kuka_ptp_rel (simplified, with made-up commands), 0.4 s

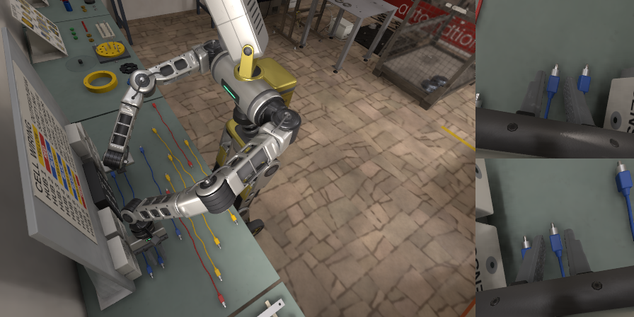R joints 85 2 -127 51 -90 83 -37, 536 -170 858, -1 -53 -85, -100 2 0, 25. L joints 85 19 -123 60 -100 80 -42, 539 275 858, -1 53 -85, 100 1 0, 25. Torso joints 465. Base. Camera 486 563 1743, -37 -47 -80, -84 53 8

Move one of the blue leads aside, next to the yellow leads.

R: PTP_REL {A1 -4.24, A2 -0.32, A3 3.47, A4 -3.91, A5 -4.48, A6 0.27, A7 -1.20}
L: PTP_REL {A1 -2.52, A2 -1.14, A3 -0.33, A4 -3.04, A5 -0.49, A6 -1.80, A7 -0.47}
SET_torso({t1 0.9})
